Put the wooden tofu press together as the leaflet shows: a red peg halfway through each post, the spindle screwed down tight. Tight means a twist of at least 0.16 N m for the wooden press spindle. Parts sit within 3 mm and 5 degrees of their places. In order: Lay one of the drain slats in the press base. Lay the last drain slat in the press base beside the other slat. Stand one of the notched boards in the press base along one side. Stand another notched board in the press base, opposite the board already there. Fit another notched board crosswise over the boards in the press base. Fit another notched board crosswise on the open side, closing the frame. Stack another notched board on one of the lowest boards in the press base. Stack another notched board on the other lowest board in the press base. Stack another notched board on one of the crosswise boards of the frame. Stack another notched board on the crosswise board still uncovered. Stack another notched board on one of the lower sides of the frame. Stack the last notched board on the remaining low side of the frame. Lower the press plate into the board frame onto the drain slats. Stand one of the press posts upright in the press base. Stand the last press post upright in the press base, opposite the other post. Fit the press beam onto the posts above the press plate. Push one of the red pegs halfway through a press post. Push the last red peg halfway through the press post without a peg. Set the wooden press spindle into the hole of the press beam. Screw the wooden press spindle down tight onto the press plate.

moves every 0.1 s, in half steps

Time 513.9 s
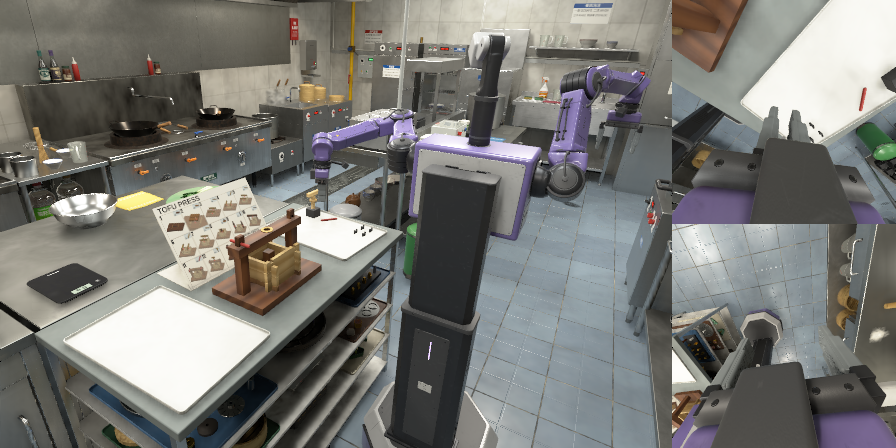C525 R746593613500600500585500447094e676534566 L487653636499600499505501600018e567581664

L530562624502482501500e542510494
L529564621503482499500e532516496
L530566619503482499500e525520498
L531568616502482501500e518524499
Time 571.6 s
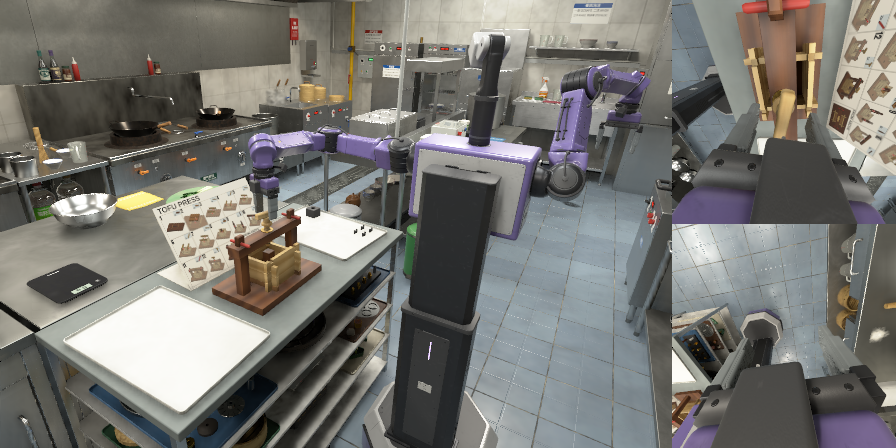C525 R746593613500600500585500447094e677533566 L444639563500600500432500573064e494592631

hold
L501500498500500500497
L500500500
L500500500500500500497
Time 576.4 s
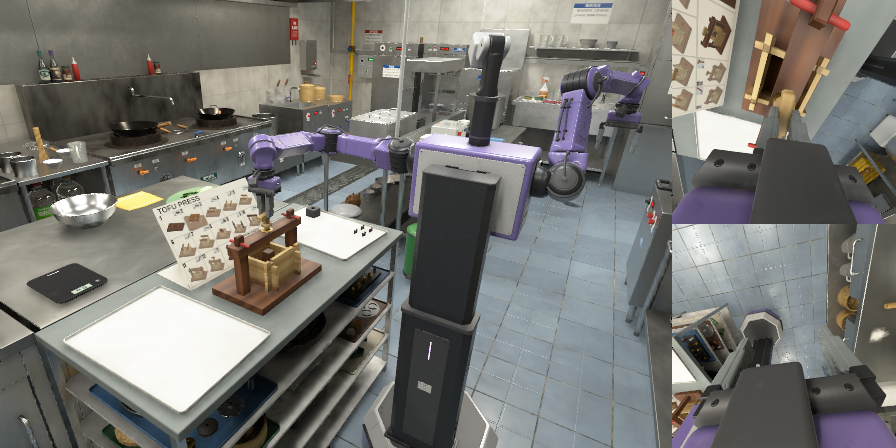C525 R746593613500600500585500447094e677534566 L445640564500600500589500454017e494592630

L500502500500582500500
L501502498500560500500
L501500498500534500500
hold
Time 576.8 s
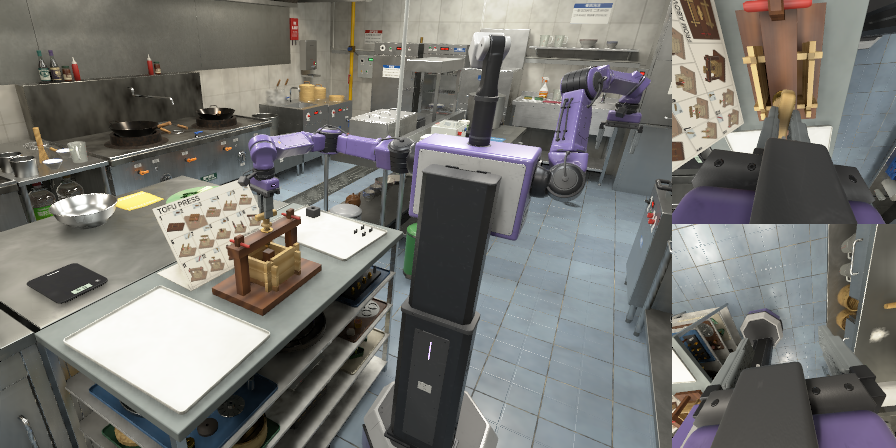C525 R746593614500600500585500447094e677534566 L445640563500600500569500427017e494593630

hold
hold
L500500500500500500540
L500500500500500500540
L500500500500500500540
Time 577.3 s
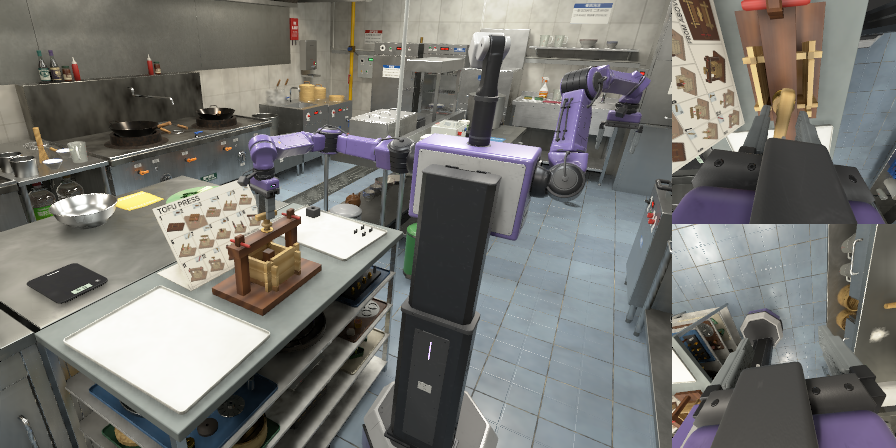C525 R746593613500600500585500447094e677534566 L445640563500600500568500427054e494593631

L500500500500500500540
hold
hold
hold
L498500499500484500500
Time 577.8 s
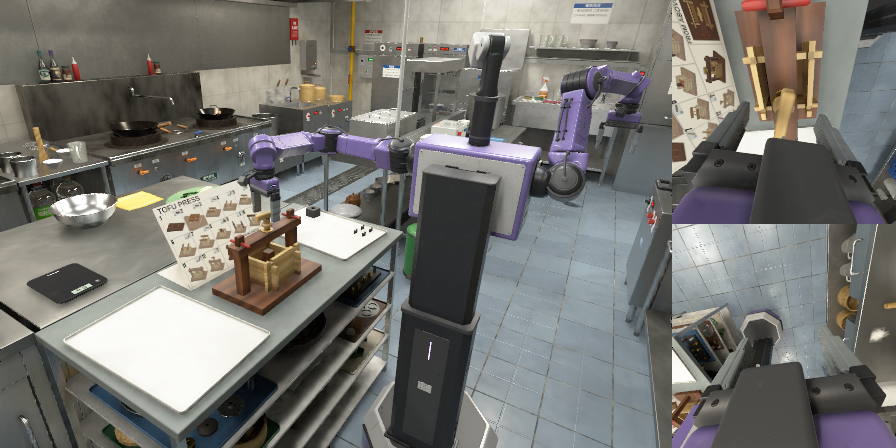C525 R746593613500600500585500447094e677534566 L445640563500600500568500427094e494593631

L498500499500460500500
L498500499500428500500
L500500500500400500500
L500500500500380500500
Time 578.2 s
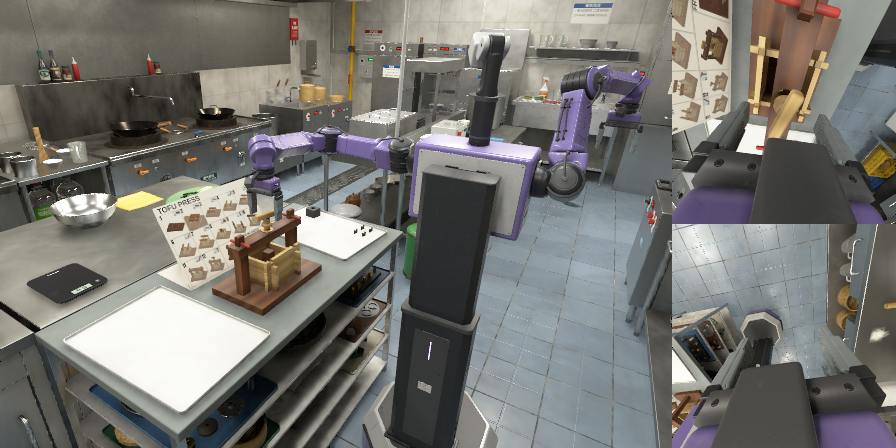C525 R746593613500600500585500447094e677534566 L444640564500600500586500449094e494593630

L502500501500370500500
L500500500500366500500
L500500500500364500500
L500500500500364500500
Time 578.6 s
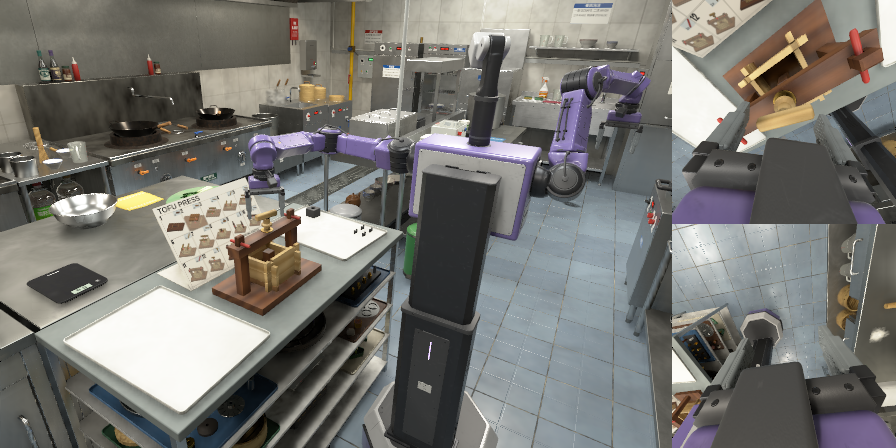C525 R746593613500600500585500447094e677534566 L444640564500600500594500535094e494592631

L500498500500364500500
L500498500500364500500
L500498500500362500500
L502500501500362500500
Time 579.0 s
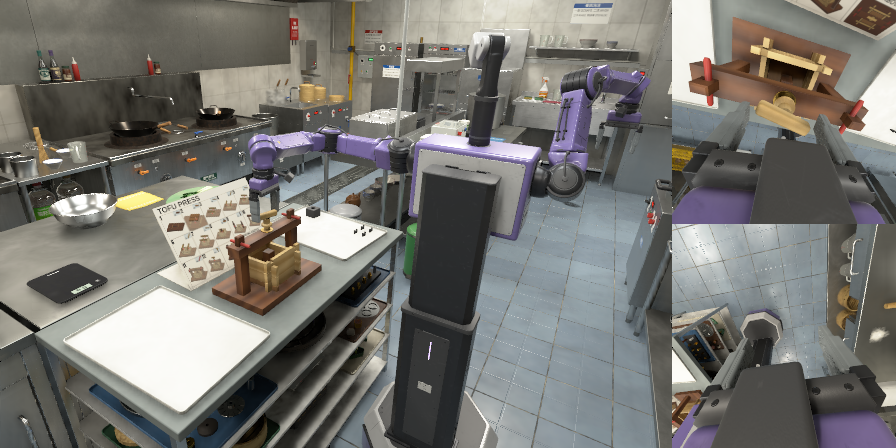C525 R746593613500600500585500447094e677534566 L444640563500600500537500593094e494592631

L502500501502364501500
L500500500502374501500
L500500500500386500500
L501500498500408500500
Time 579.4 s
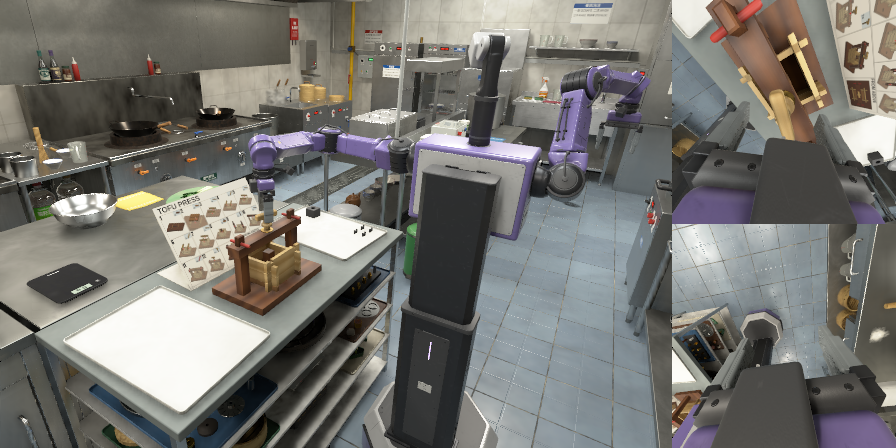C525 R746593613500600500585500447094e677534566 L444640563500600500460500592094e494592631

L501500498500428500500
L501500498500454500500
hold
hold
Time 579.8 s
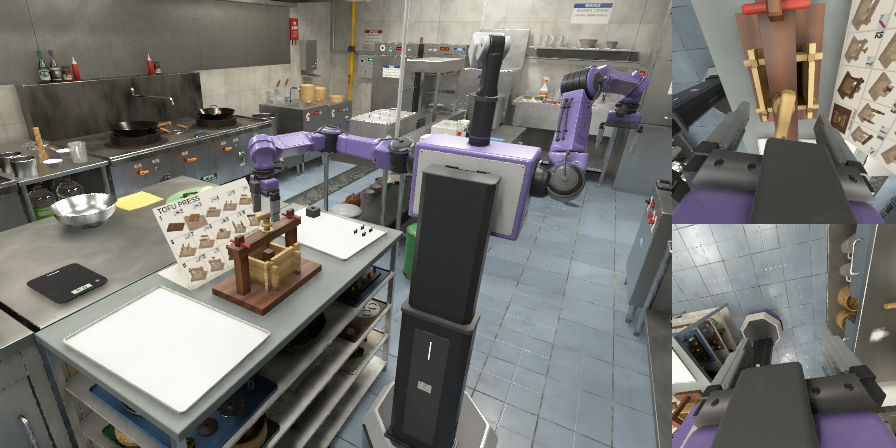C525 R746593613500600500585500447094e677534566 L444640563500600500432500573094e494592631

L500500500500500500497
hold
hold
L500500500500500500497
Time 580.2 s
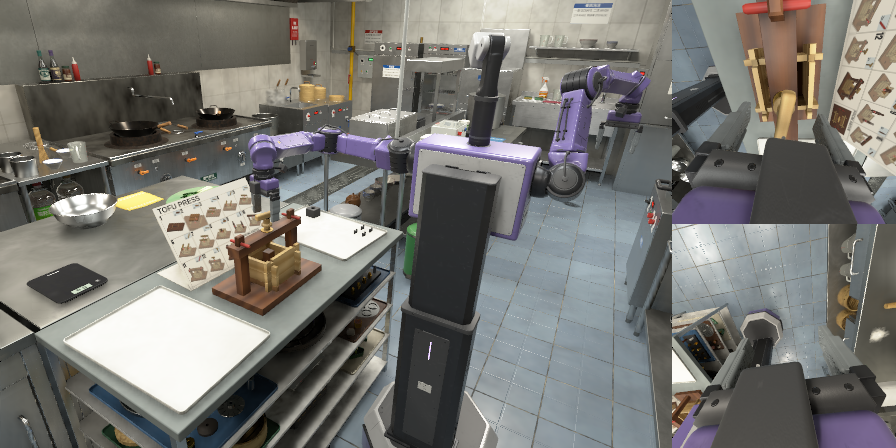C525 R746593613500600500585500447094e677534566 L444640563500600500432500573091e494592631

hold
L500500500500500500497
hold
L500500500500500500497
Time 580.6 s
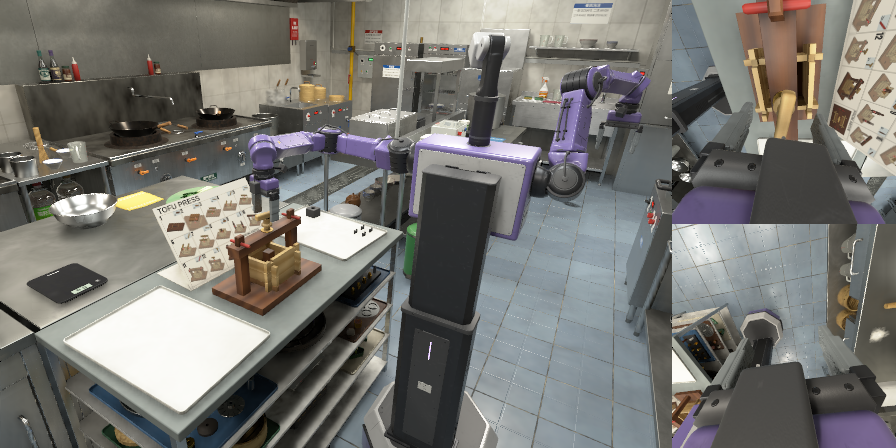C525 R746593613500600500585500447094e677534566 L444640563500600500432500573085e494592631

hold
L500500500500500500497
hold
L500500500500500500497
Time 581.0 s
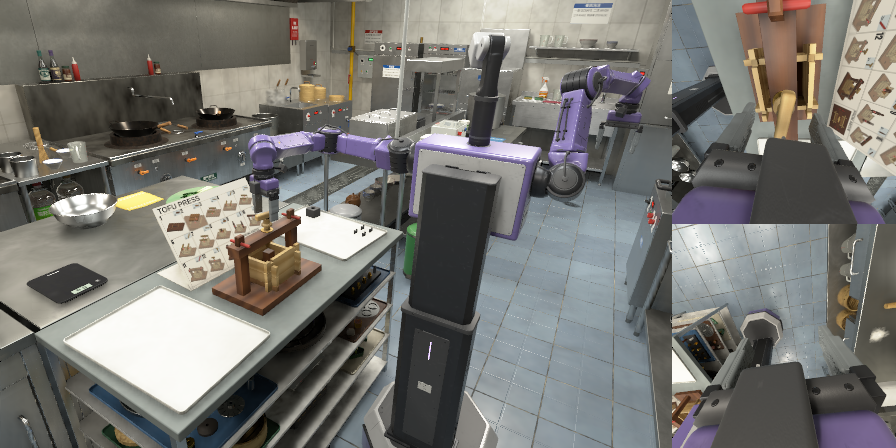C525 R746593613500600500585500447094e677534566 L444640563500600500432500573079e494592631

hold
L500500500500500500497
hold
L500498500500500500497
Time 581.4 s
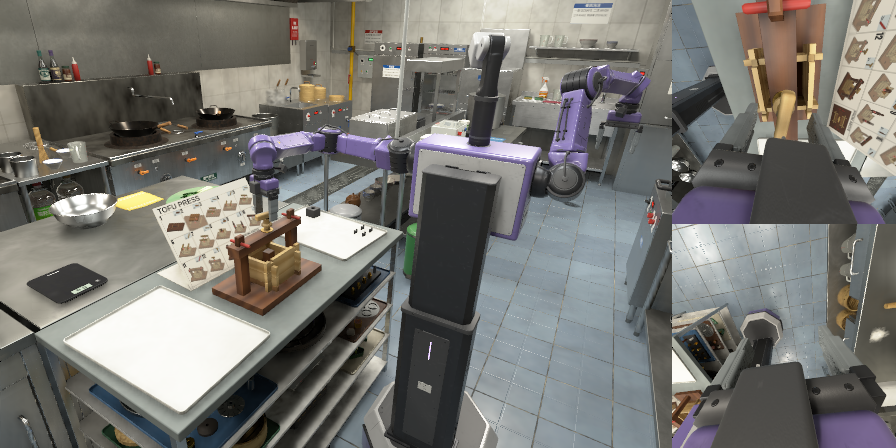C525 R746593613500600500585500447094e677534566 L444640563500600500432500573073e494592631

hold
L500498500500500500497
hold
L500500500500500500497
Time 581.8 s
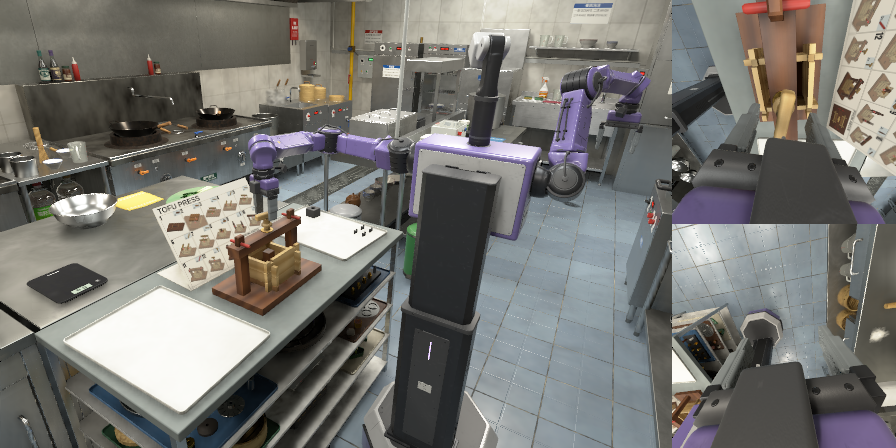C525 R746593613500600500585500447094e677534566 L444640563500600500432500573067e494592631

hold
L501500498500500500497
hold
L500500500502500501497
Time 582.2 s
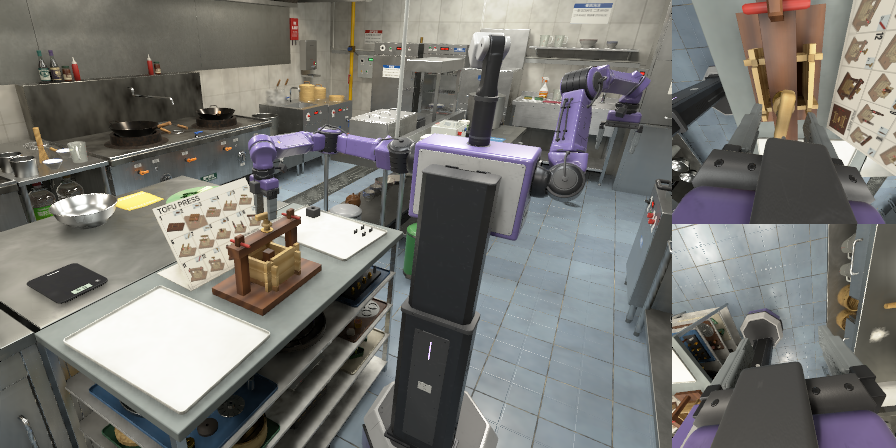C525 R746593613500600500585500447094e677534566 L444640563500600499432500573061e494592631

L500500500
L502500501500500500497
hold
L500500500500500500497
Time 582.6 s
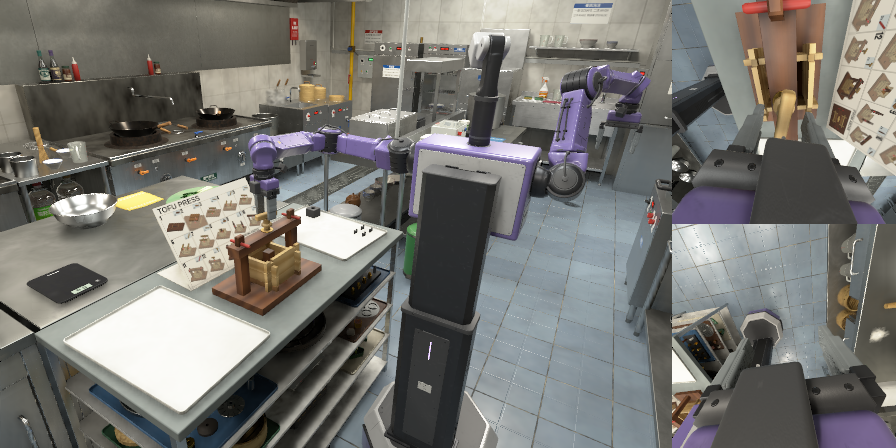C525 R746593613500600500585500447094e677534566 L444640563500600500432500573055e494592631

hold
L500500500500500500497
hold
L500500500500500500497
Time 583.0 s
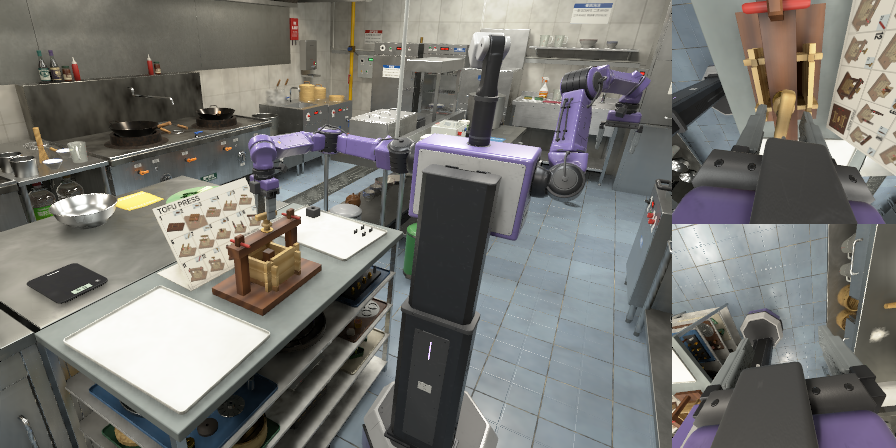C525 R746593613500600500585500447094e677534566 L444640563500600500432500573049e494592631

hold
L500500500500500500497
hold
L500500500500500500497
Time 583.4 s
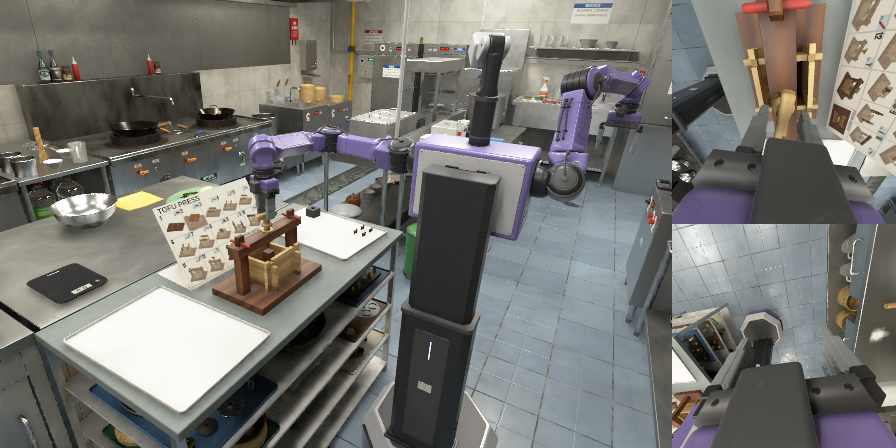C525 R746593613500600500585500447094e677534566 L444640563500600500432500573043e494592631

hold
L500500500500500500497
hold
L501500498500500500497
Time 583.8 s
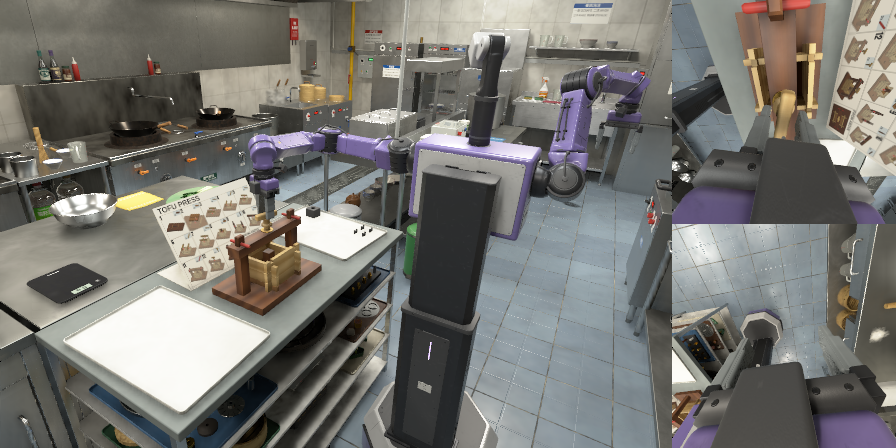C525 R746593613500600500585500447094e677534566 L444640563500600500432500573037e494592631

hold
L500500500500500500497
Re500502500 Le502492501
L500500500500500500497
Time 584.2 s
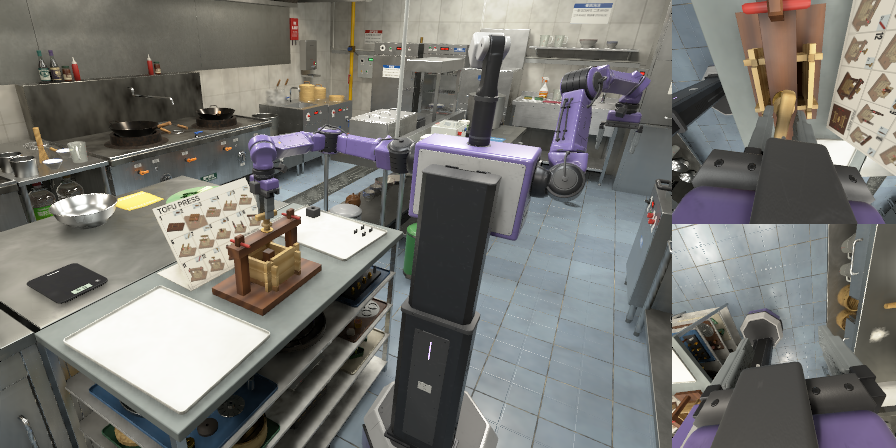C525 R746593613500600500585500447094e677534566 L444640563500600500432500573031e494592631

hold
L501498498500500500497
hold
L500500500500500500497
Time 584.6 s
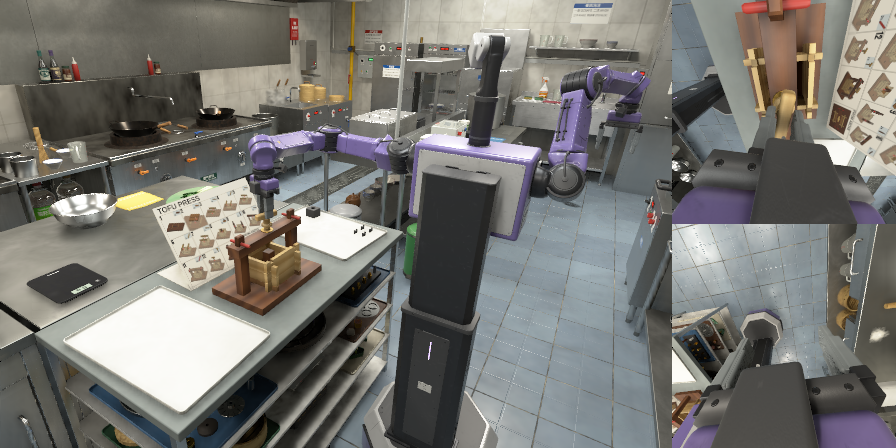C525 R746593613500600500585500447094e677534566 L444640563500600500432500573025e494591631

hold
L500500500500500500497
hold
L500498500500516500497
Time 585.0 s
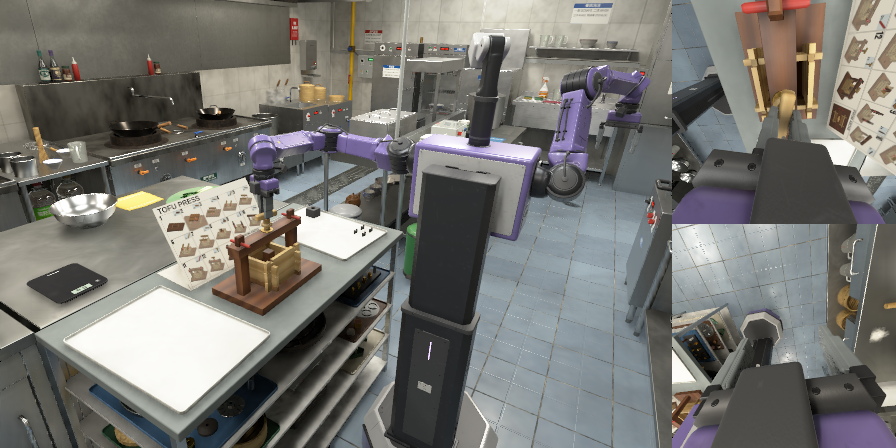C525 R746593613500600500585500447094e677534566 L444640563500600500432500573019e494591631

L500498500500540500500
L501500498500572500497
L501500498500600500500
L501500498500620500500
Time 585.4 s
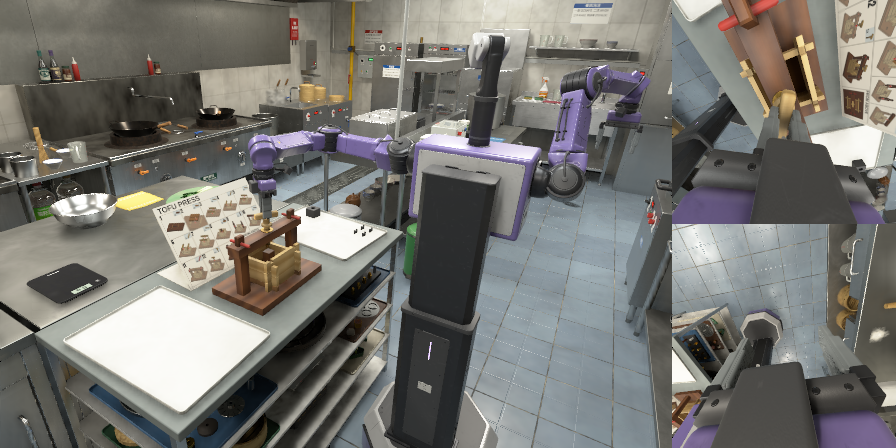C525 R746593613500600500585500447094e677534566 L444640563500600500463500593017e494592630

L500500500500630500500
L500500500500634500500
L500500500500636500500
L501500498500638500500
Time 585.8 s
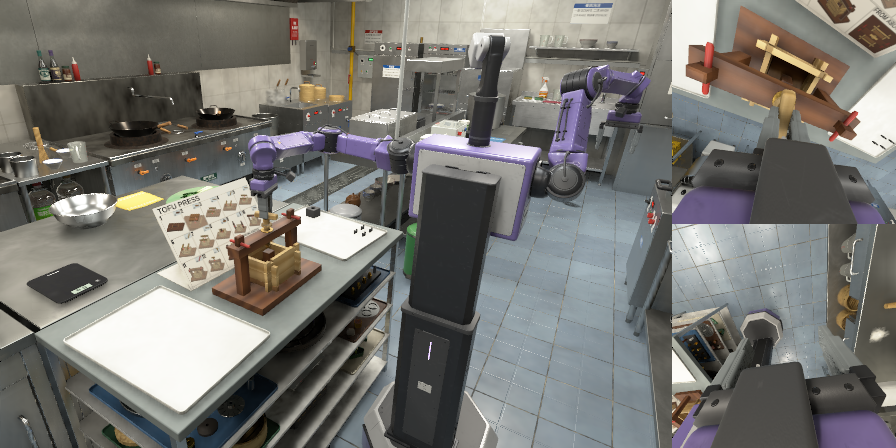C525 R746593613500600500585500447094e677534566 L444640563500600501541499591017e494592630

L501500498499638502500
L500500500500638500500
L502500501500636500500
L500500500498638499500
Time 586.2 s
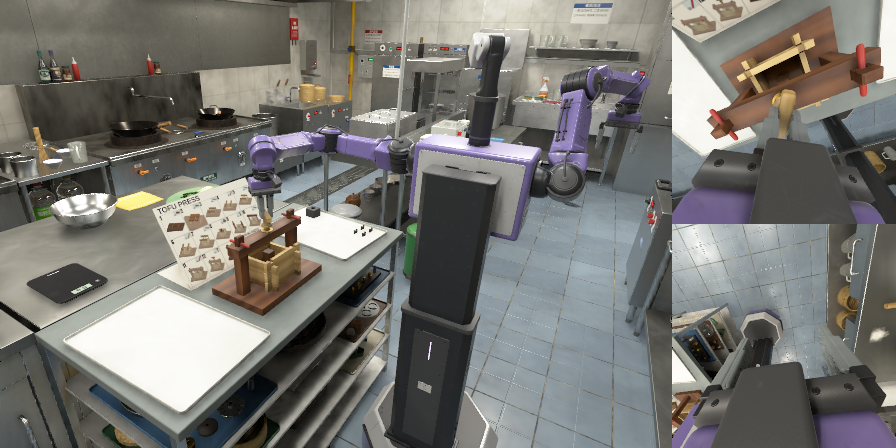C525 R746593613500600500585500447094e677534566 L444640564500600501595500531017e494592630

L500500500500636500500
L498500499500628500500
L501500498500614500500
L501500498500592500500
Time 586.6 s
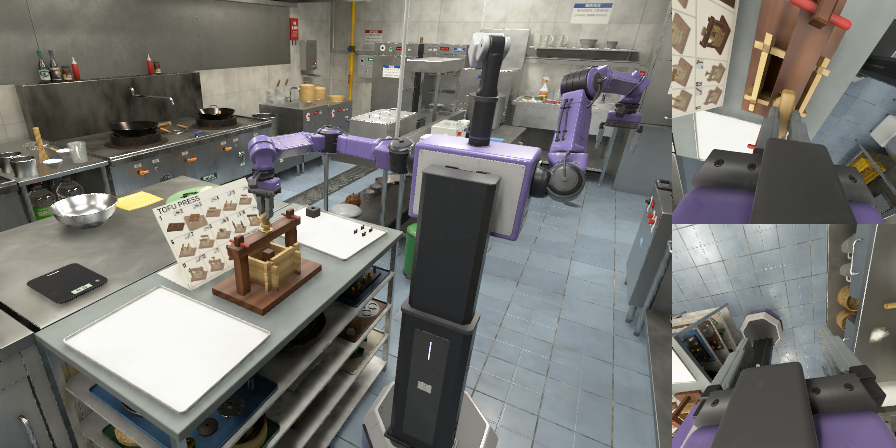C525 R746593613500600500585500447094e677534566 L445641564501600500589499454017e494593631

L501500498500572500500
L500500500500546500500
hold
hold
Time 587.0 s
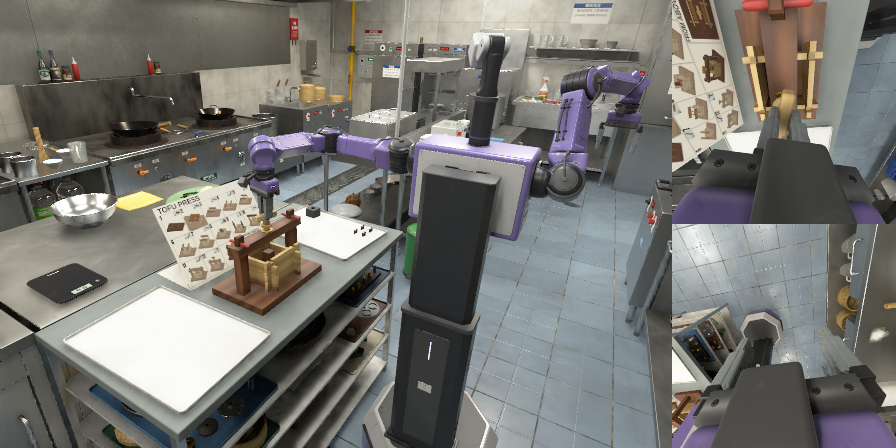C525 R746593613500600500585500447094e677534566 L445641564501600500569499427017e494593631

hold
L499500497500500500540
L499500497500500500540
L500500500500500500540
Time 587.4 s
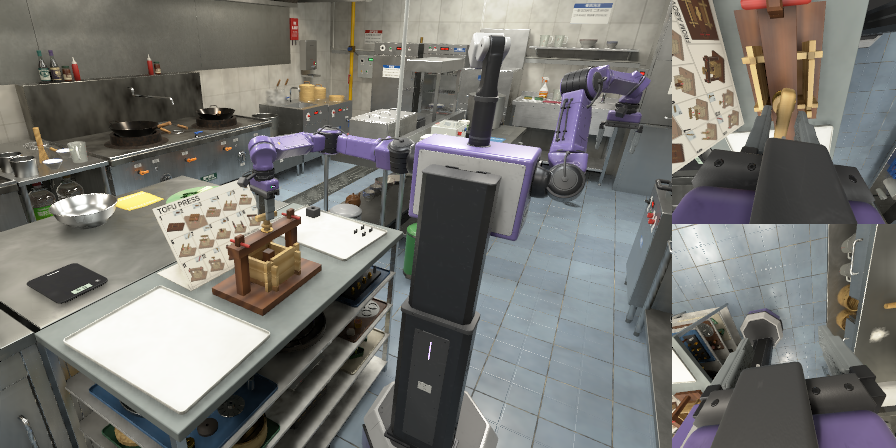C525 R746593613500600500585500447094e677534566 L445641563501600500568499427051e494593630

L500500500500500500540
L500500500500500500535
hold
hold
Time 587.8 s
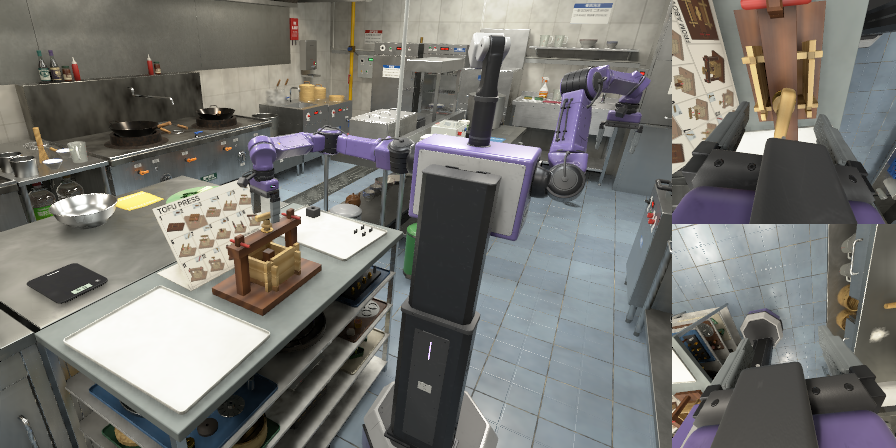C525 R746593613500600500585500447094e677534566 L445641563501600500568499427094e494593630

L500498500500484500500
L500498500500460500500
L499500502499428502500
L501500503499400502500
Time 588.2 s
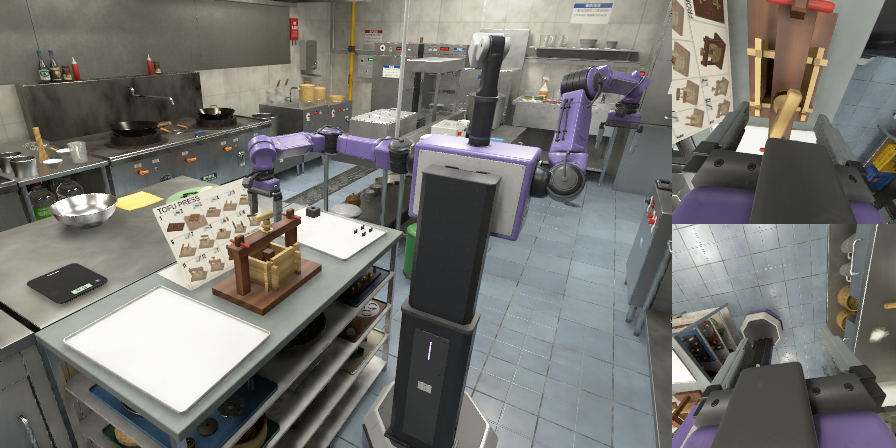C525 R746593613500600500585500447094e677534566 L444641564500600500586500449094e494593631

L502500501500380500500
L501500498502370501500
L499500497502366501500
L500500500500364500500
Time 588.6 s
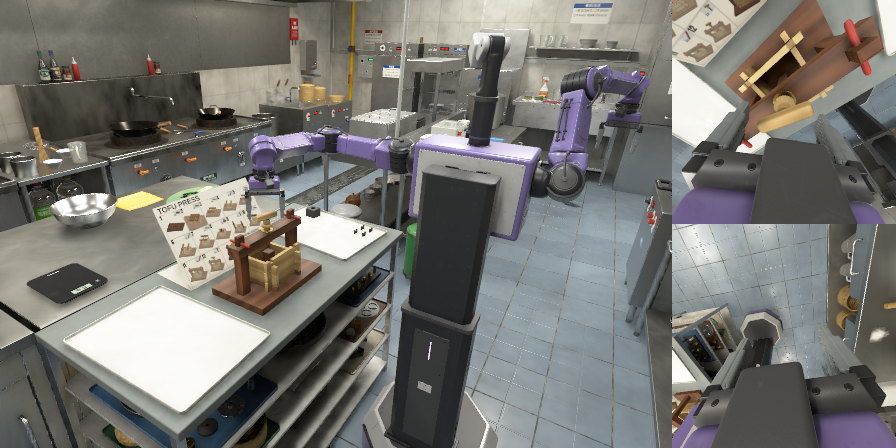C525 R746593613500600500585500447094e677534566 L444641564500600500599500515094e494593631

L500498500500364500500
L500500500500364500500
L500500500500364500500
Re500502500 L500500500502362501500e500492500
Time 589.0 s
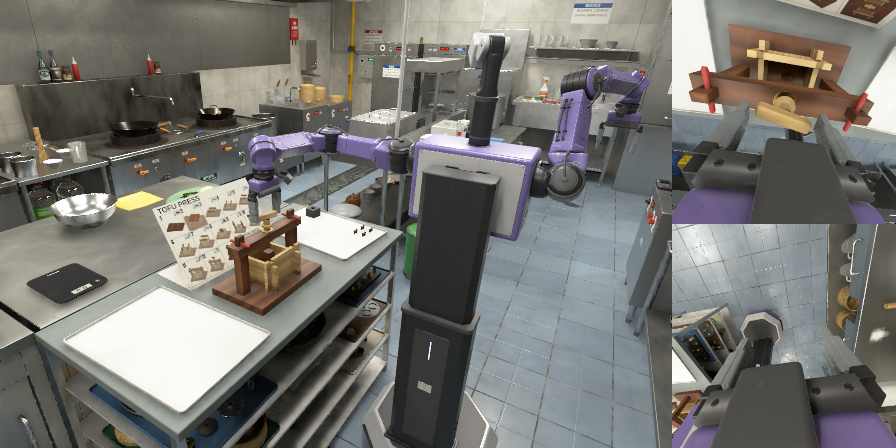C525 R746593613500600500585500447094e677534566 L444641563500600500546500589094e494593631

L500500500502362501500
L503500499502364501500
L501500498500374500500
L500500500500386500500
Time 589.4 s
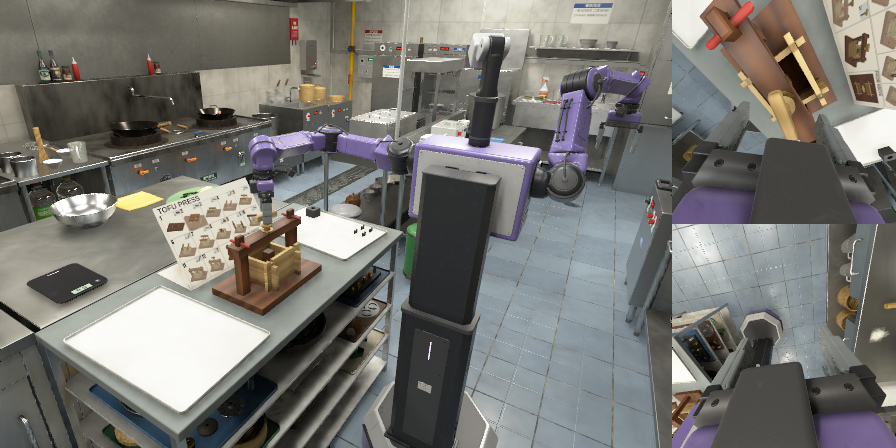C525 R746593613500600500585500447094e677534566 L444641563499600500468500595094e494592631

L500500500500408500500
L500500500500428500500
L500500500500454500500
hold
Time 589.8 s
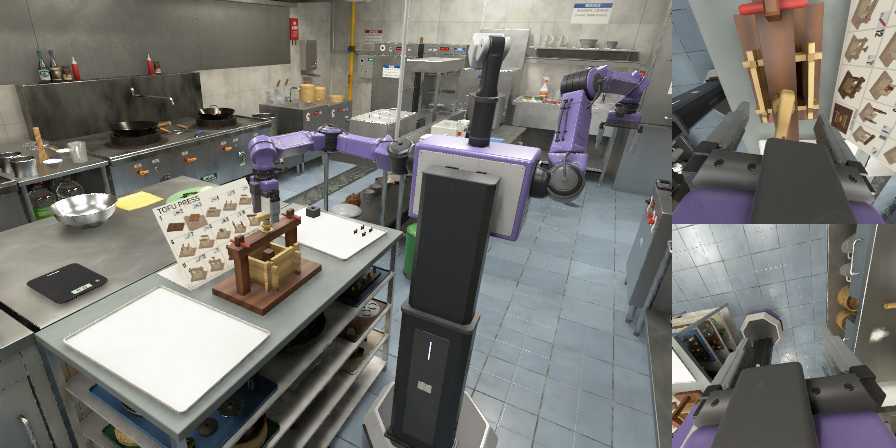C525 R746593613500600500585500447094e677534566 L444641563499600499432500574094e494591631

hold
L500498500500500500497
hold
L501500498500500500497
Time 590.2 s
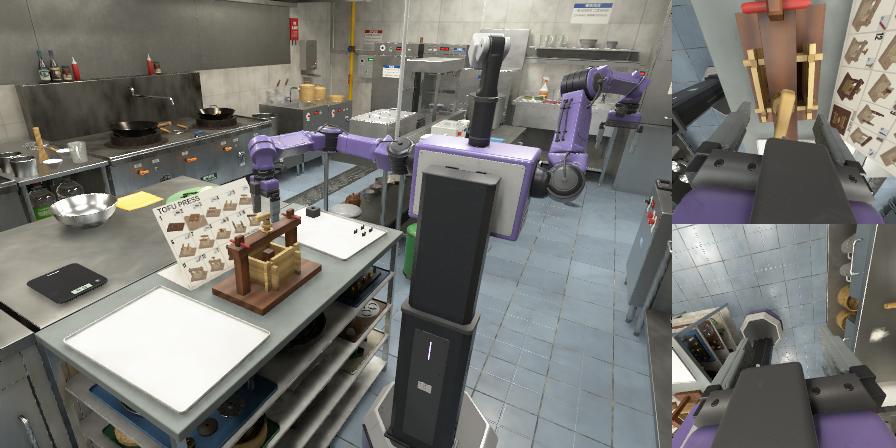C525 R746593613500600500585500447094e677534566 L444640563499600499432500573089e494591631

L501500498500500500497
L500500500500500500497
L500500500500500500497
L500500500500500500497
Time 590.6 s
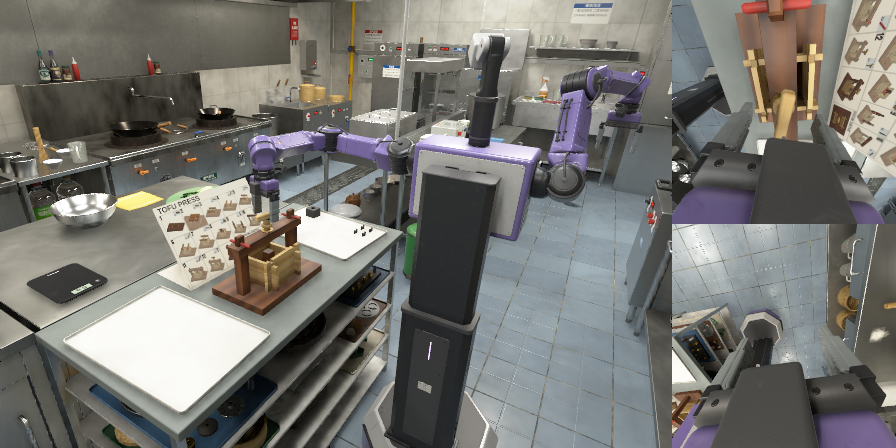C525 R746593613500600500585500447094e677534566 L444640563499600499432500573085e494591631

L500500500500500500497
L500500500500500500497
L500500500500500500497
L500500500500500500497
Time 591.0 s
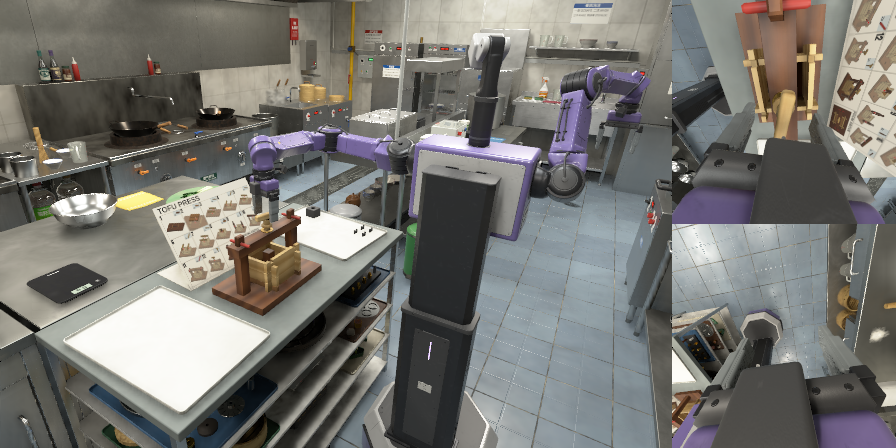C525 R746593613500600500585500447094e677534566 L444641563499600499432500573077e494592631

L500500500500500500497
L500500500500500500497
L500500500500500500497
L500500500500500500497
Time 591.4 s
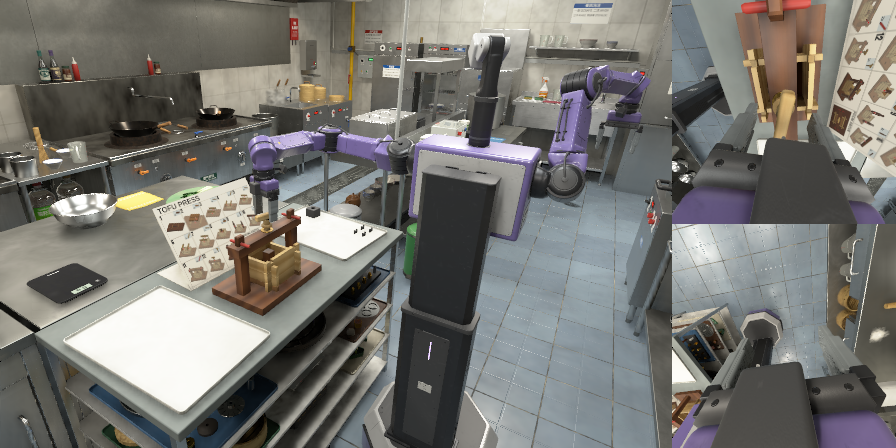C525 R746593613500600500585500447094e677534566 L444641563499600499431500573071e494591631

L500500500500500500497
L500498500500500500497
L501498498502500501497
L501500498500500500497
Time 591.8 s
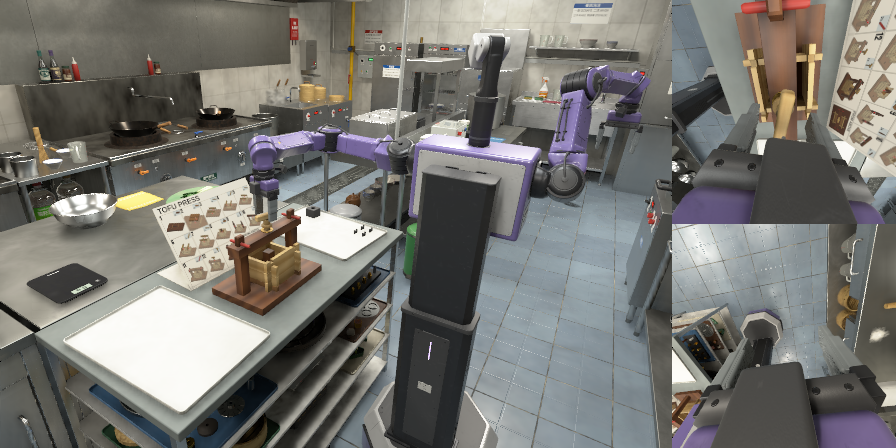C525 R746593613500600500585500447094e677534566 L444640563499600500432500573065e494592631

L501500498500500500497
L500500500500500500497
L500500500500500500497
L500500500500500500497
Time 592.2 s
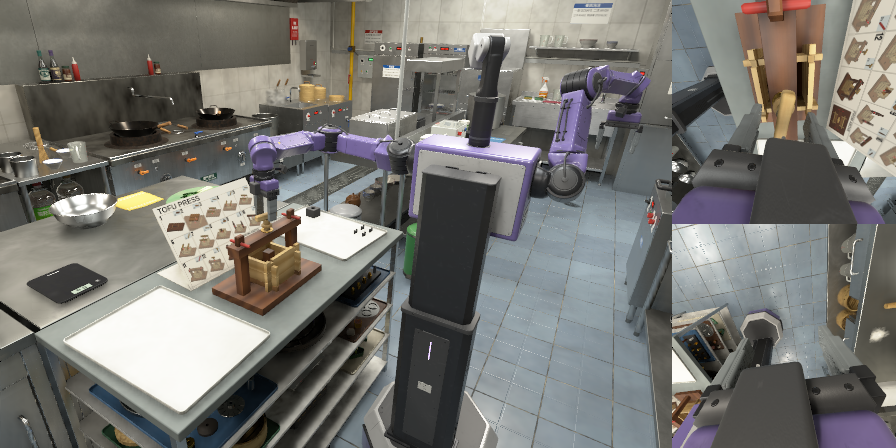C525 R746593613500600500585500447094e677534566 L444641563499600500432500573059e494592631

L500500500500500500497
L500500500500500500497
L500500500500500500497
L500500500500500500497
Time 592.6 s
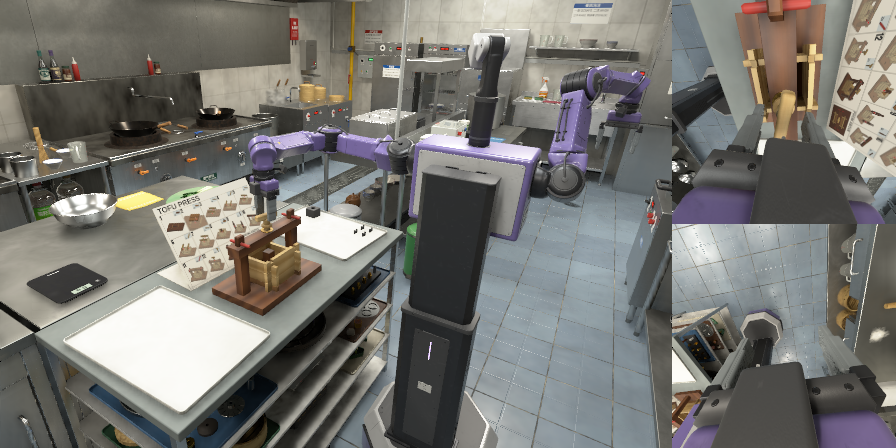C525 R746593613500600500585500447094e677534566 L444641563499600500432500573055e494592631

L502500501500500500497
L502500501500500500497
L500500500500500500497
L500498500500500500497
